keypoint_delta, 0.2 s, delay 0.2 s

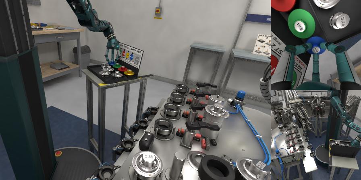R -138 335 1158, 0 100 0, -92 0 39, 29, tips 0 -22 152, 20 11 153, -20 11 153. Base. Camera 338, 4 43 90, 100 -10 0

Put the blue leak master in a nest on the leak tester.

R500500500481500508519500492t500513493i481490489m518490490 B500500500
